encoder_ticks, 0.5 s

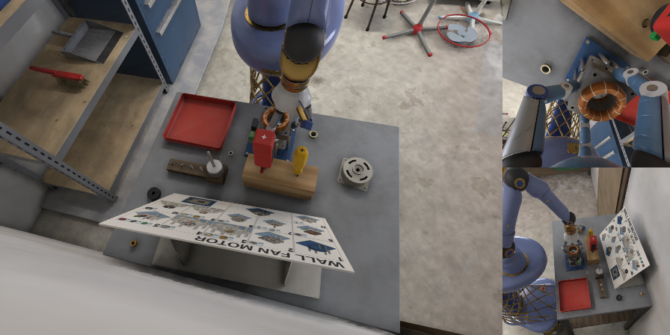R joints -41 28 -23 129 17 27 95, 392 109 114, 1 -5 -100, 0 -100 5, 67, tips 0 -21 144, 47 24 146, -46 24 146. Torso joints 594. Base. Camera 800 142 688, -41 -14 -90, -23 97 -5
1581,2364,1782,3512,2239,2358,3128,67,0,-21,144,47,24,146,-46,24,146,594,0,0,2048

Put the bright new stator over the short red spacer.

1589,2379,1785,3512,2241,2342,3122,52,0,-14,141,-3,13,129,4,13,129,594,0,0,2048
